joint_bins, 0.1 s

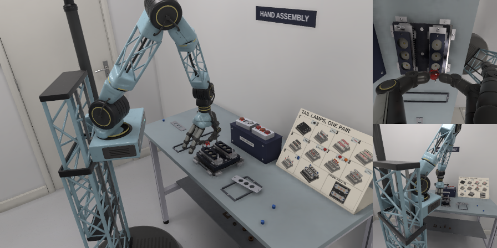R joints 22 33 41 137 -52 28 -145, 474 107 116, -2 -1 -100, -88 -48 2, 18, tips 0 -23 158, 30 111 167, 0 18 160, -30 111 167. Torso joints 603. Base. Camera 405 -1268 936, -1 89 -46, 99 -4 -10

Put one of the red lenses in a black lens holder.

125 129 124 129 124 126 132 5 128 128 128 128 128 128 128 128 128 128 128 128 128 128 128 128
